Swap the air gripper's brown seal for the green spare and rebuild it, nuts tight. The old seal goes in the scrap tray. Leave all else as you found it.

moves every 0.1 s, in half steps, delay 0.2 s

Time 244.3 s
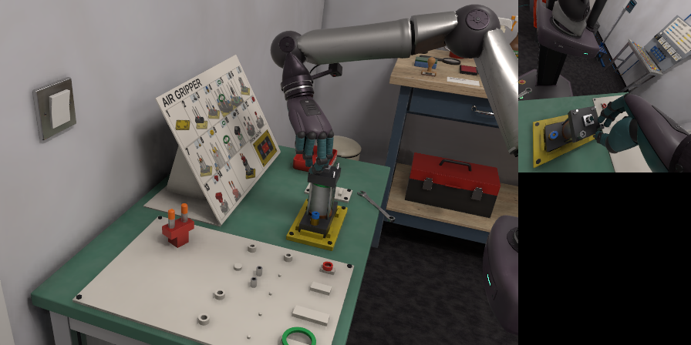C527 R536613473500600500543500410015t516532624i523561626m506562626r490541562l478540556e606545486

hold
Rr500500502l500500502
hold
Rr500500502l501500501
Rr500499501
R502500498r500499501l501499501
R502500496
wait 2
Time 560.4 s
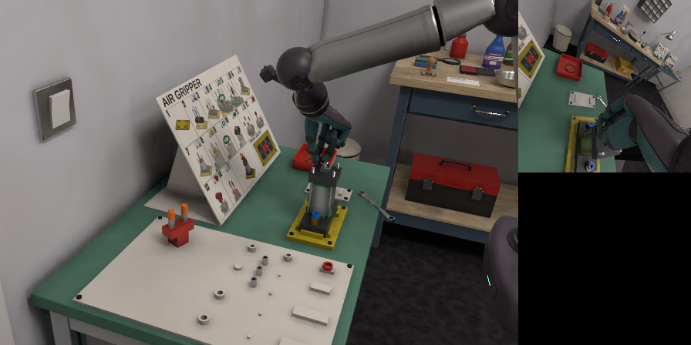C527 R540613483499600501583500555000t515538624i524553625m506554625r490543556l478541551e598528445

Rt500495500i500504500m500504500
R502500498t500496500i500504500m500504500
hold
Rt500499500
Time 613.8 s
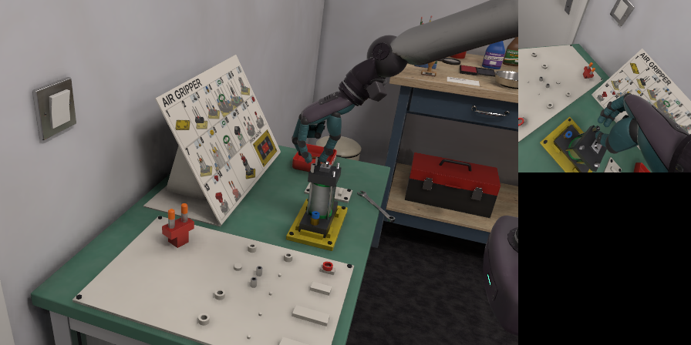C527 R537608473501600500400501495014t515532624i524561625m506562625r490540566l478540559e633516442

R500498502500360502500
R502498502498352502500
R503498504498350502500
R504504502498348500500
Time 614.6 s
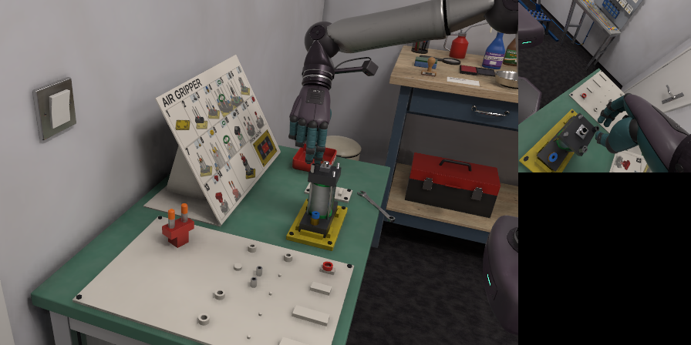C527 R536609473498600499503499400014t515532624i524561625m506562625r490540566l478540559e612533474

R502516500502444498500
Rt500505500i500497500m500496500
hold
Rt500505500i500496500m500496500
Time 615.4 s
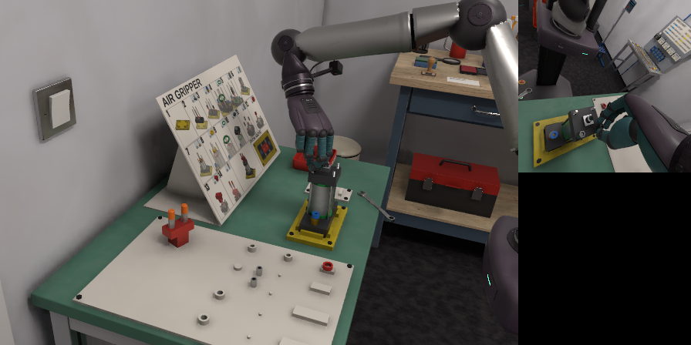C527 R536612473499600500543500410005t515539625i524560625m506556625r490540566l478540559e604539477

Rt500506497i499496499m500498498r500500498l501500499
Rt501510496i499494499m499496498r500500497l501500497
Rt501509497i499495499
R502500498500524500500t501506498i500497499m500497499r500500497
R502500498500568500500r500500497l500500498
R504500499500610500500i499497499l500500498
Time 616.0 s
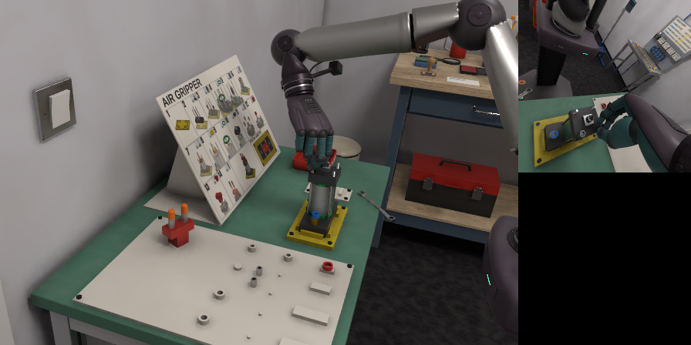C527 R536612473500600500540500409002t515540624i524559625m506554625r490540563l479540556e604539477

R504498499498634500500m500499499r500500497l500501498
R504498501498646500500t501508497m500498499r500500497l500501498
R502498498498650502500t501510497i499496499l500501498
R502500498498648502500t501511496r500501498l500501498
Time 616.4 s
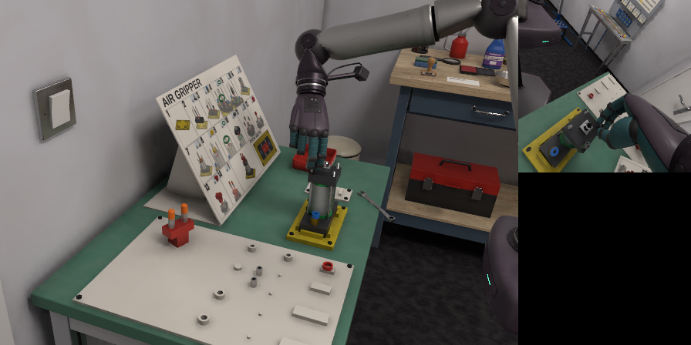C527 R536613473500600500477500403003t515539624i523558625m506554624r490540560l479540554e616530473

R502500498500640502500r500501498l500501498
R502500498500628502500
R502498498500612502500t503511497r499501499
R502498498500596502500t504510497
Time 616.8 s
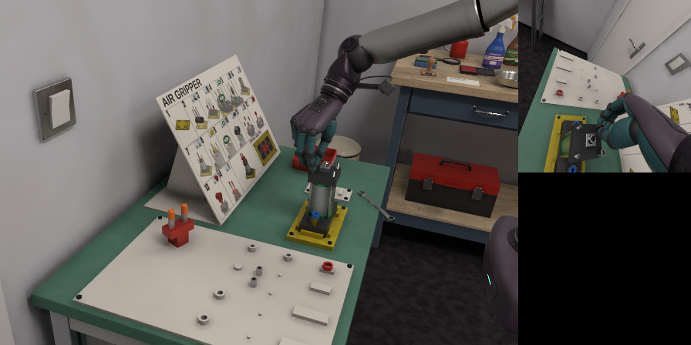C527 R536613473500600500416500446001t513540624i523558625m506553624r490541557l478542551e627520457

R500498498500582502500i499496498r499501499
R500498498500570502500
R498498498500564500500
R498498498502558500500
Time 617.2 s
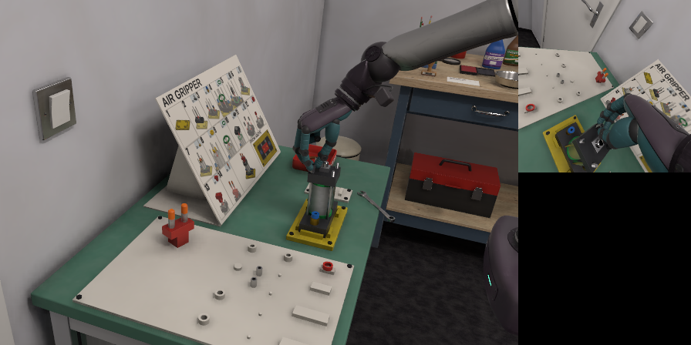C527 R537613473500600499400500493001t514540624i523558625m506553624r490542556l478542551e632517445

R498498498502556500500
R498498498502556500500
R498498498500556500500
R498498498500556500500
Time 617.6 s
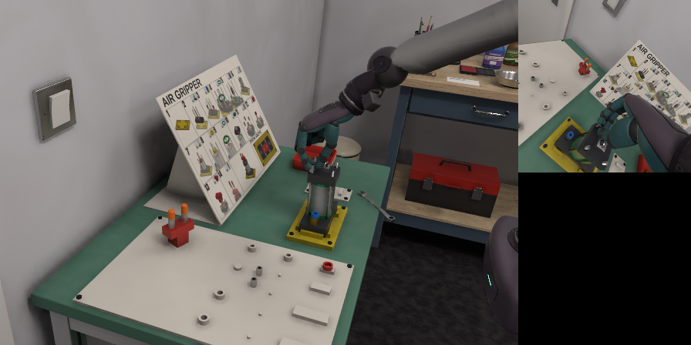C527 R537613473500600499403500525000t514540624i523559625m506553624r490542556l478542551e633516439

R498498498502556500500
R498498498502556500500
R498498498502556500500t505510497i499494498r500501499
R498498500502556500500
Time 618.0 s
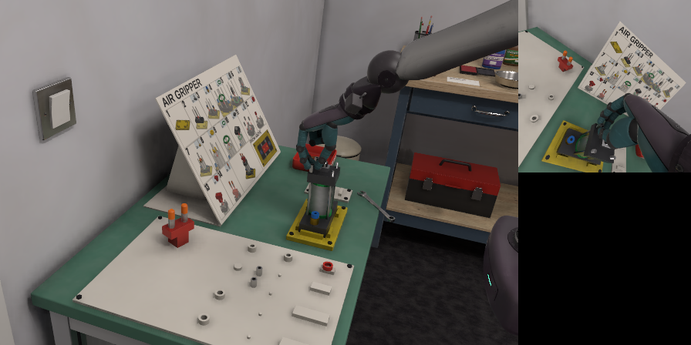C527 R537613473500600499415501553000t514540624i523559625m506553624r490542556l478542551e633515435

R498498502502556500500
R498498502502560500500
R498498502502564500500
R498498502504556501500t502505498i499497499
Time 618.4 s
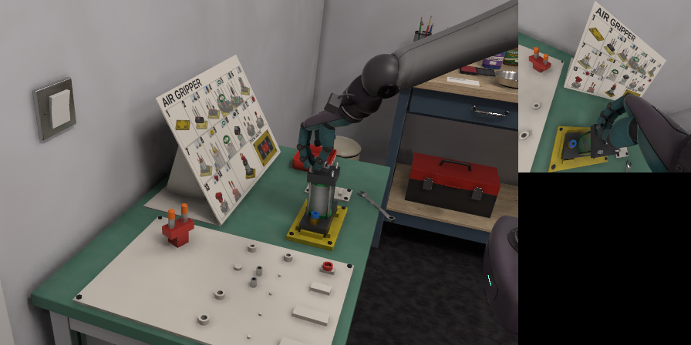C527 R537613473500600498436501577000t514541624i524559625m506553624r490543556l478542551e630516434

R498498502504538501500t499500500i500499500
Rt500498500i500502500m500502500
Rt500496500i500505500m500505500
hold
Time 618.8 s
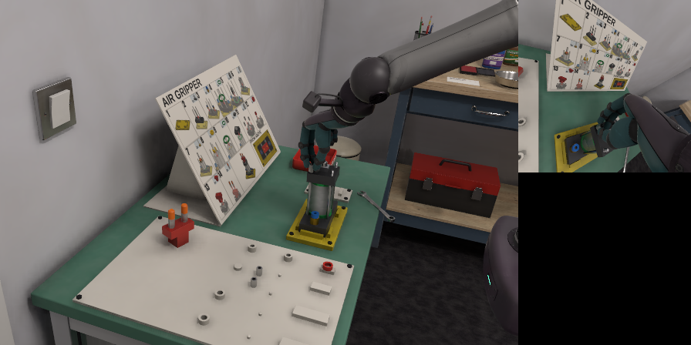C527 R536613473499600500456500590003t513539624i524559625m506553624r490543556l478542551e626516433

Ri500501500
Rt502501499i500497500
hold
Rt503502499
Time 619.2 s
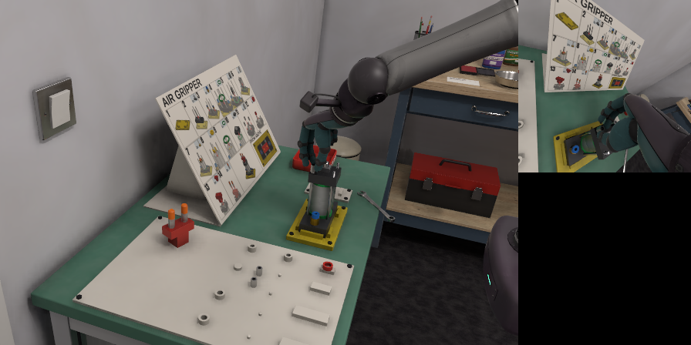C527 R536613473499600500457500590011t512534624i523562625m506558624r490543556l478542551e626516433

Rt503503500
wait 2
Rt501504499
R502498502500498500500
R502490502498484498500
R504480502498466498500t500504499
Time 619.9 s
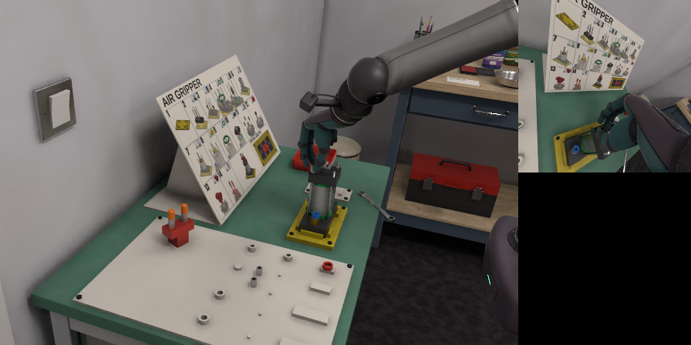C527 R536613473499600500457500590010t515534624i523560625m506558624r490543556l478542551e626516433

R503476504500446498500
R504478502500430500500
R504482502500422502500t499502499e541496509
R502486502500422502500t499496500i500501500m500502501r500499502l500500502e534498515
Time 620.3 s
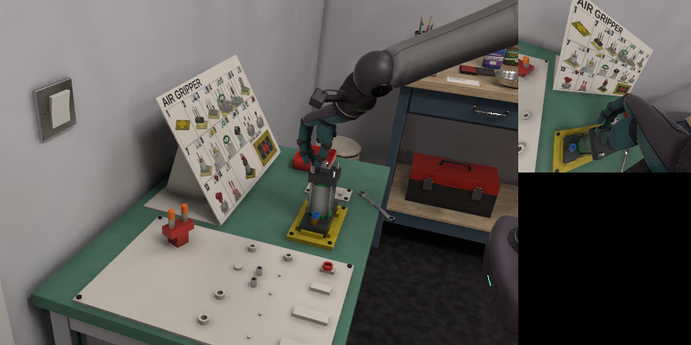C527 R536610473501600499436501577006t515538623i523560625m506558624r490543556l478542551e631515433

R503490504500424502500t500495501m500503501r500498506l500499504
R501492504500426502500t500495501r500499504l501497505
R502494502502426502500m500502501r500499507l501498505
R500496502502424502500l500500503
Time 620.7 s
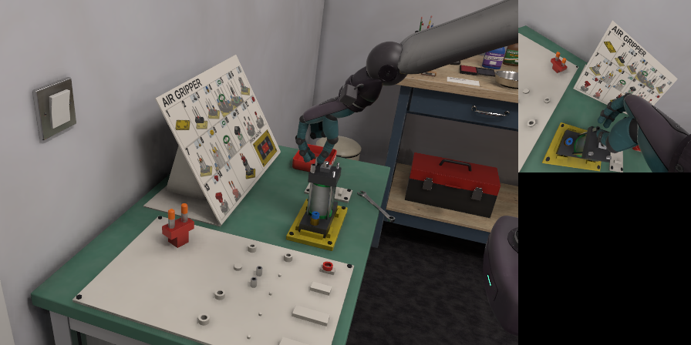C527 R537608473502600499410502545012t515534624i523561625m506560625r490541560l478540555e635515436

R500498502499420504500r500499505l500500503
R500498502499416504500r500500502
R498496502498402504500r500500501
R500498502498384502500l501500501
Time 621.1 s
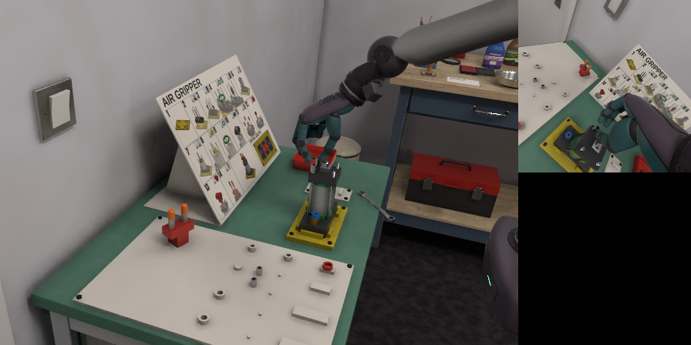C527 R537608473502600500400502504013t515533624i523561625m506561625r490540566l478539559e634516441

R500498502498368502500
R500498502498356504500
R502498502498352504500
R502500502498348502500
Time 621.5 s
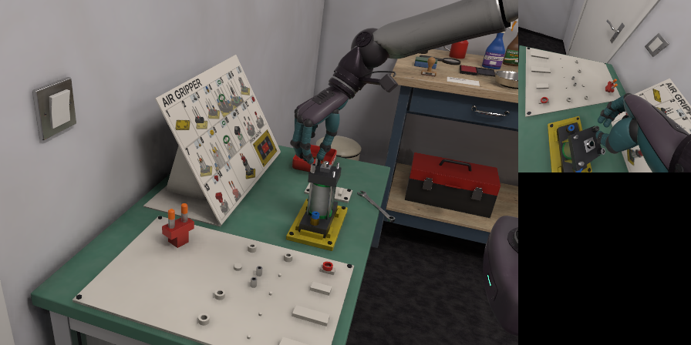C527 R536608473501600500419501441013t515533624i523561625m506561625r490540566l479539559e627520457

R504506502498348500500
R504516502500350498500
R504524502500364498500
R502528500500384498500
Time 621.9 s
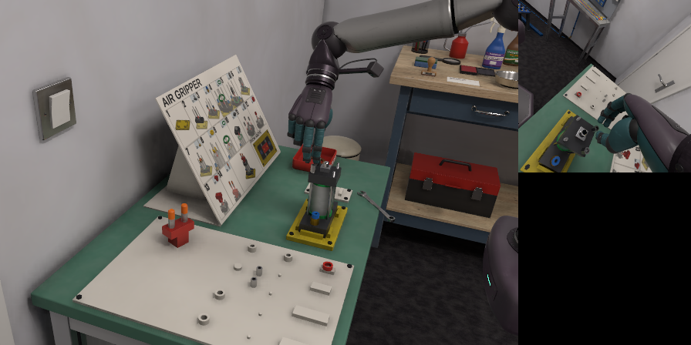C527 R536609473499600500489500401013t515533624i523561625m506561625r490540566l479539559e615531473

R502522500500418498500
Rt500503500i500498500m500496500
Rt500504500i500496500m500495500
Rm500495500
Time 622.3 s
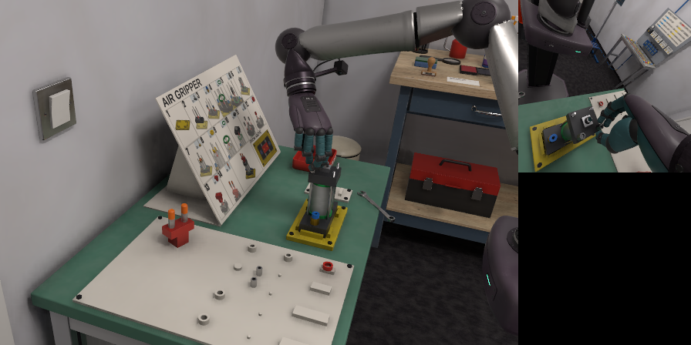C527 R536612473500600499540499408013t515533624i523560625m506561625r490540566l479539559e604539478

Rt500504500i500496500m500500499
Rt500504500i500501500m500501499
hold
Rt501500500i500498500m500499500
R502500500t501503499i499495499m500496499r500500499l500500499
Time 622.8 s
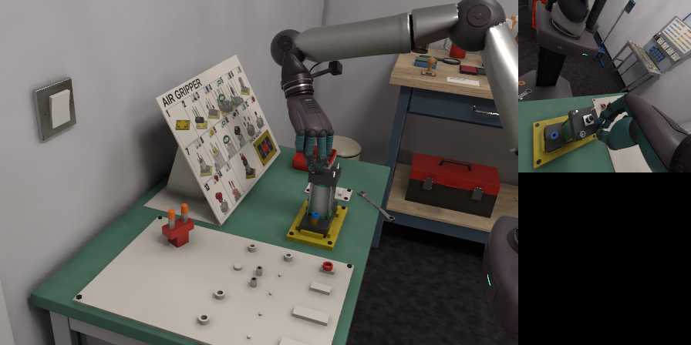C527 R536612473500600500543499409006t515539624i524559625m507559625r490540566l479539559e603540478

R502500500500502500500t501506497i499493498m499495498r500500497l500500497
R502500500500536500500t500505498i499495498
R502500500500582500500t500506498r500500497
R504498501500620500500r500500497l501501498
R504498501500638500500i499495498m501500500l501501498
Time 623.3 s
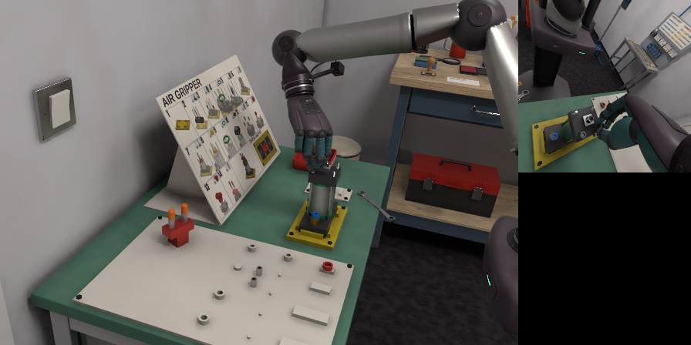C527 R536613473501600500527500404003t515539623i524557625m506556624r490540563l479539557e606538478

R502498500500646500500r500500497l501501498
R500498500500648500500i499496499r500501497l500500498
R502498500500644500500t502505498m500499500l500500498
R502498500500638502500t502507498r500501498l500500498
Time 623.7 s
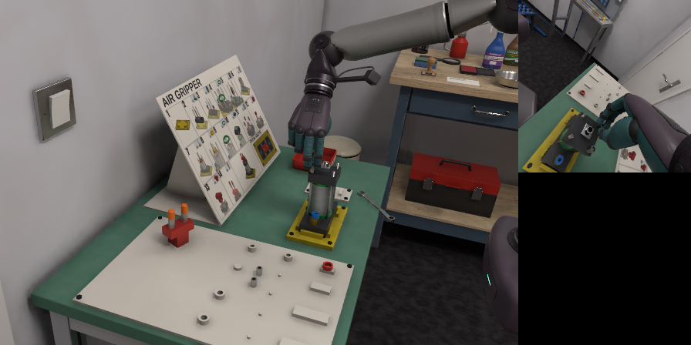C527 R536613473501600500452500412002t514539624i524556625m507556624r490540560l479541554e620527469

R502498500502624502500t503508497m500498500r500501498l500501498
R502498500502608502500t503509497i499496499
R502498500502590502500r500501498
R502498500502578502500t503509497i499495498m500497499l500501499
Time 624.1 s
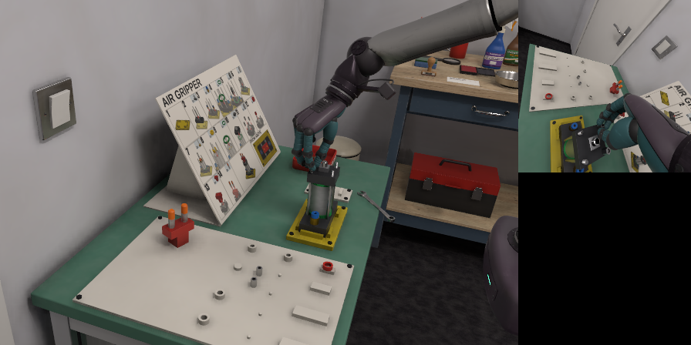C527 R536613473501600499407501464001t514540623i524556625m506556624r490542557l478541552e629519452

R502498500502568500500r499501499
R502498500502562500500
R500498500500558500500
R500498500500556502500
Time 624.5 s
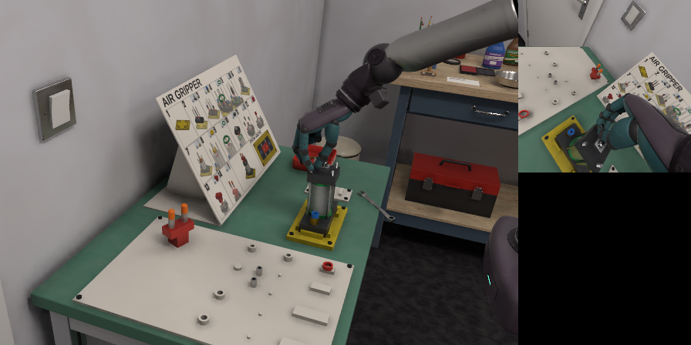C527 R536613473501600500400501504000t514540623i524555625m507555624r490542556l478542551e632516443

R500498500500556502500
R500498500500556500500
R500498500500556500500
R500498502502556500500
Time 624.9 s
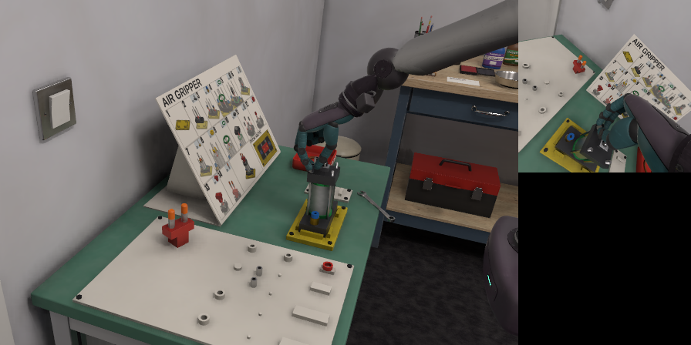C527 R536613473501600499406501534000t514540623i524555625m507555624r489542556l478542551e633516437

R500498502502556500500
R500498502502556500500
R499498504502558502500
R499498504502560502500
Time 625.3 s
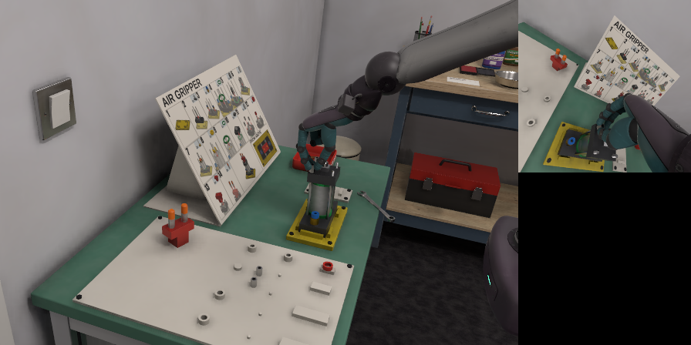C527 R536613472501600499420501561000t514540623i524555625m507555624r489542556l478542551e632516435

R499498504502564500500
R501498504500566500500t503508498
R501498504500552500500t501504499i499498500m500499500
Rt500499500i500501500m500501500
